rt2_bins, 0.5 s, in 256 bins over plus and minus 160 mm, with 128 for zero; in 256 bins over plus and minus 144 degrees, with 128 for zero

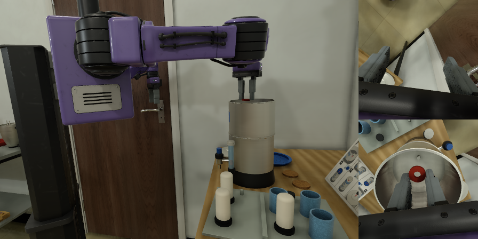R 559 -79 335, -6 -4 -100, -57 82 0, 27. L 326 385 312, 0 0 -100, 0 100 0, 94. Base. Camera 47 -699 398, 35 92 -17, 93 -37 -6

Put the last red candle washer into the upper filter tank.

0 128 128 102 128 128 128 186 128 128 128 128 128 128 0 128 128 128
